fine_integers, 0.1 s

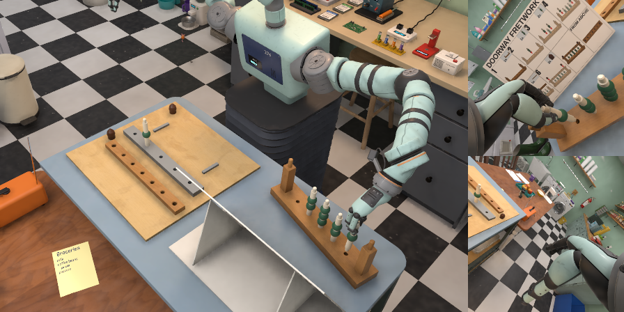R 411 -374 293, 0 0 -100, 100 0 0, 81, tips 13 -10 103, 18 89 104, 3 90 105. L 449 647 143, -1 1 -100, -100 5 1, 11, tips 13 -26 105, 18 -50 106, 3 -50 105. Base. Camera 1132 942 993, -50 -53 -69, -75 66 4
41087,-37443,29295,-22207,-22198,17,8060,1260,-1033,10330,1784,8897,10428,339,8962,10529,44875,64706,14283,21700,-22717,-121,1103,1263,-2625,10481,1778,-5005,10569,305,-4972,10472,0,0,0

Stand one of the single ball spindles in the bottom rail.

41076,-37466,29292,-22205,-22195,18,8060,1258,-1031,10331,1785,8896,10429,337,8960,10529,44771,64703,13397,21704,-22716,-116,870,1284,-2753,10459,1765,-4872,10535,303,-4976,10470,-2,2,1
